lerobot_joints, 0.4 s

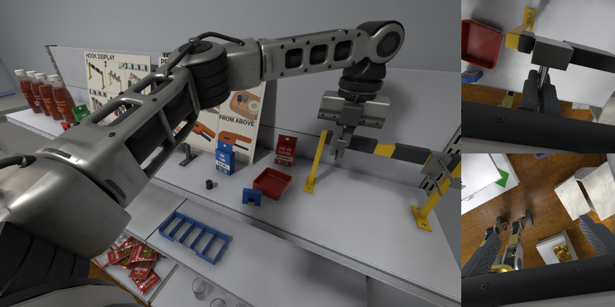R joints 134 67 -105 92 -71 115 -152, 389 -384 244, 0 0 -100, 0 -100 0, 110. L joints 107 20 -95 63 104 -97 56, 547 121 150, 1 0 -100, 22 -98 0, 4. Torso joints 482. Base. Head 41 32. Camera 108 58 377, 64 55 -53, 65 -76 0
{"right_j1.pos": 134.3, "right_j2.pos": 66.6, "right_j3.pos": -105.3, "right_j4.pos": 92.5, "right_j5.pos": -71.0, "right_j6.pos": 114.7, "right_j7.pos": -152.2, "right_grip.pos": 100, "left_j1.pos": 106.8, "left_j2.pos": 19.6, "left_j3.pos": -95.4, "left_j4.pos": 62.9, "left_j5.pos": 103.5, "left_j6.pos": -97.1, "left_j7.pos": 55.9, "left_grip.pos": 4, "t1.pos": 481.8, "forward.pos": 0.0, "left.pos": 0.0, "turn_left.pos": 0.0, "pan.pos": 40.5, "tilt.pos": 32.1}

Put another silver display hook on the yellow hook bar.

{"right_j1.pos": 134.3, "right_j2.pos": 66.6, "right_j3.pos": -105.3, "right_j4.pos": 92.5, "right_j5.pos": -71.0, "right_j6.pos": 114.7, "right_j7.pos": -152.2, "right_grip.pos": 100, "left_j1.pos": 105.8, "left_j2.pos": 20.2, "left_j3.pos": -95.6, "left_j4.pos": 64.3, "left_j5.pos": 102.8, "left_j6.pos": -96.1, "left_j7.pos": 56.5, "left_grip.pos": 0, "t1.pos": 481.9, "forward.pos": 0.0, "left.pos": 0.0, "turn_left.pos": 0.0, "pan.pos": 40.5, "tilt.pos": 32.1}
